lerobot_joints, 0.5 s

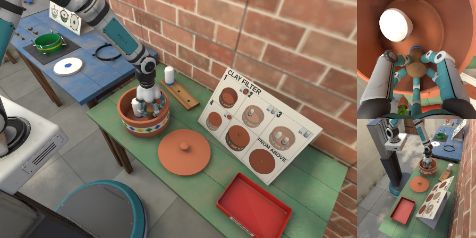R joints 23 36 115 0 29 62, 493 -187 119, 0 0 -100, 8 -100 0, 45, tips 0 -29 146, 28 -9 146, 18 25 146, -18 25 146, -28 -9 146. Torso joints 755. Base. Camera 14 -578 805, 55 29 -78, 47 -89 0
{"j1.pos": 23.4, "j2.pos": 36.1, "j3.pos": 114.6, "j4.pos": -0.3, "j5.pos": 29.4, "j6.pos": 62.0, "grip.pos": 28, "thumb_x.pos": 0.0, "thumb_y.pos": -29.1, "thumb_z.pos": 145.8, "index_x.pos": 28.4, "index_y.pos": -9.0, "index_z.pos": 145.7, "middle_x.pos": 18.3, "middle_y.pos": 24.8, "middle_z.pos": 145.8, "ring_x.pos": -17.9, "ring_y.pos": 25.2, "ring_z.pos": 145.9, "little_x.pos": -28.3, "little_y.pos": -9.2, "little_z.pos": 145.5, "t1.pos": 755.0, "forward.pos": 0.0, "left.pos": 0.0, "turn_left.pos": 0.0}

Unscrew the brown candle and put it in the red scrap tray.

{"j1.pos": 23.6, "j2.pos": 35.9, "j3.pos": 115.0, "j4.pos": -0.1, "j5.pos": 29.3, "j6.pos": 1.9, "grip.pos": 19, "thumb_x.pos": 0.0, "thumb_y.pos": -3.3, "thumb_z.pos": 131.5, "index_x.pos": -4.4, "index_y.pos": 1.7, "index_z.pos": 124.5, "middle_x.pos": -2.9, "middle_y.pos": -4.1, "middle_z.pos": 124.5, "ring_x.pos": 3.2, "ring_y.pos": -4.0, "ring_z.pos": 124.4, "little_x.pos": 4.3, "little_y.pos": 1.4, "little_z.pos": 124.9, "t1.pos": 754.9, "forward.pos": -0.2, "left.pos": 0.1, "turn_left.pos": 0.0}
